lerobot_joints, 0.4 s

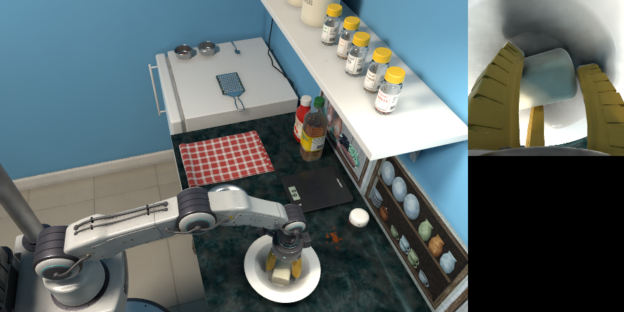R joints 4 71 50 59 28, 633 -38 31, 0 0 -100, 53 85 0, 69. Torso joints 530. Camera 356 -559 1133, 16 66 -73, 97 -25 -2
{"j1.pos": 3.8, "j2.pos": 71.1, "j3.pos": 50.2, "j4.pos": 58.7, "j5.pos": 27.9, "grip.pos": 69, "t1.pos": 530.0}

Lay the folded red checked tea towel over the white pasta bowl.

{"j1.pos": 3.7, "j2.pos": 68.7, "j3.pos": 51.4, "j4.pos": 60.0, "j5.pos": 27.7, "grip.pos": 75, "t1.pos": 530.1}
